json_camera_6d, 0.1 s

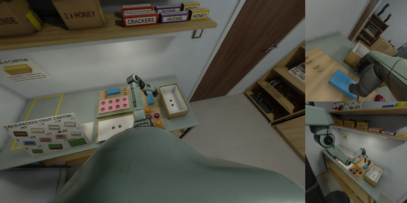R -24 -70 947, 1 54 84, 97 -21 12, 43, tips 19 25 149, 28 87 150, 5 87 150, -16 88 145. Base. Head -12 57. Camera 871, 0 -54 -84
{"arm": {"position": [-0.024, -0.070, 0.947], "rotation": [-0.241, -0.816, 0.526, 0.971, -0.206, 0.124], "gripper": 0.043, "thumb": [0.019, 0.025, 0.149], "index": [0.028, 0.087, 0.150], "middle": [0.005, 0.087, 0.150], "ring": [-0.016, 0.088, 0.145]}, "base": [0.000, 0.000, 0.000], "head": [-0.203, 1.000]}

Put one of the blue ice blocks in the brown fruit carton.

{"arm": {"position": [-0.029, -0.070, 0.951], "rotation": [-0.217, -0.821, 0.528, 0.976, -0.182, 0.119], "gripper": 0.043, "thumb": [0.019, 0.024, 0.148], "index": [0.028, 0.087, 0.150], "middle": [0.005, 0.087, 0.150], "ring": [-0.016, 0.088, 0.145]}, "base": [0.000, 0.000, 0.000], "head": [-0.205, 0.999]}
